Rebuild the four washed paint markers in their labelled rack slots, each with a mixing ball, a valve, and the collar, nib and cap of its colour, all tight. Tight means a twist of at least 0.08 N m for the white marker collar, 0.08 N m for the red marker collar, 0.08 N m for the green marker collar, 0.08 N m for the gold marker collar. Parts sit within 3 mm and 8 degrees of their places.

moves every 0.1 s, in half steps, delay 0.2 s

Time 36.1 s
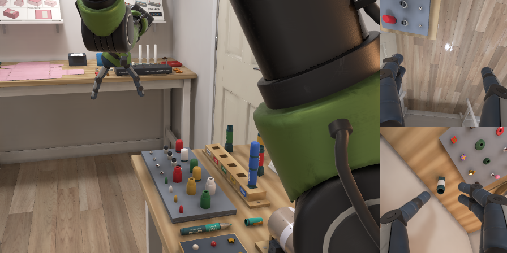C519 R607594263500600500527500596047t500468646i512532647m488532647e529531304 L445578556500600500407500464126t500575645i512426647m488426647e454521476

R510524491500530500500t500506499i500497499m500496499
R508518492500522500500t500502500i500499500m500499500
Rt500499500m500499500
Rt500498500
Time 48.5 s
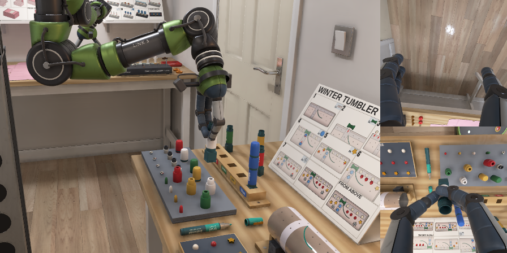C519 R513577464500600500465500594004t500485644i512496642m488517646e422540479 L384578719500600500406500465126t500575645i512426647m488426647e393521639

hold
hold
hold
hold
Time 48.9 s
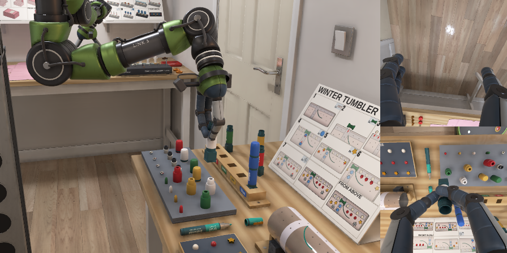C519 R513576464500600500465500594004t500485644i512496642m488517646e422540479 L384579720500600500406500465126t500575645i512426647m488426647e393521640

R499502508
R497504523
R497504538
R496506546
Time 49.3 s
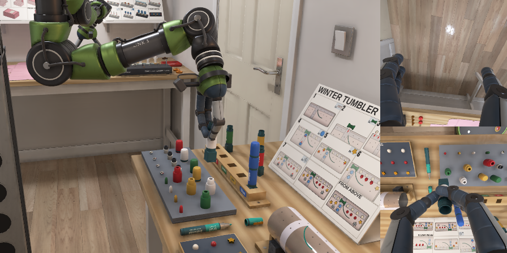C519 R513577465500600500465500594004t500485644i512496642m488517646e422540479 L384578719500600500406500465126t500575645i512426647m488426647e393521639

R496508555501502498500
R497512562
R497512568503502499500
R499510574
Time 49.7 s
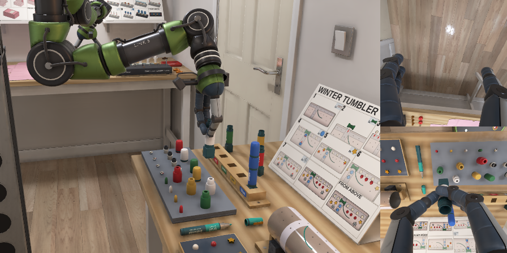C519 R512578474501600500465501594004t500485644i512496642m488517646e422540478 L384578720500600500406500465126t500575645i512426647m488426647e393521640

R498510580503502499500
R498512586503502499500
R498516591
R499518593503502499500
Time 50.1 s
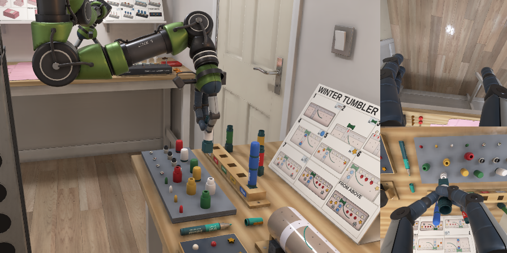C519 R512580487501600500466500594004t500485644i512496642m488517646e424540478 L384578719500600500406500465126t500575645i512426647m488426647e393521639

R500520596503502497500
R503518599
R506520598503502499500
R508520597503502499500
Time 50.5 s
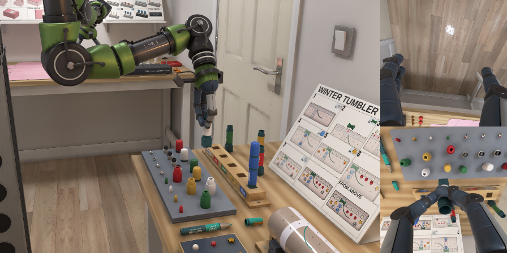C519 R512583504503600501467500594004t500485644i512496642m488517646e428540480 L384578720500600500406500465126t500575645i512426647m488426647e393521639

R511524596503502499500
R515524598503502499500
R519522593503502499500
R521520587503502499500
